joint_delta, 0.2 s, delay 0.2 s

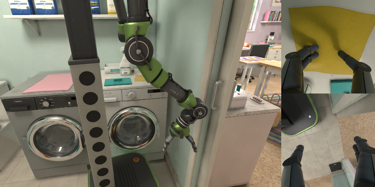R joints 21 -6 57 0 -86 0, 254 -287 731, 7 -3 -100, 94 -34 8, 126, tips 0 -75 146, 12 74 147, -12 74 147. L joints 47 15 58 17 -110 26, 370 481 874, 0 -1 -100, -31 -95 1, 49, tips 0 34 145, 12 -32 147, -12 -32 146. Torso joints 837. Base. Camera -101 -761 1282, 29 87 -41, 95 -33 -2

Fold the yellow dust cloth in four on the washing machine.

Ri500500500m500500500 L499492512501496502528t500517500i500482500m500482500 B500500500
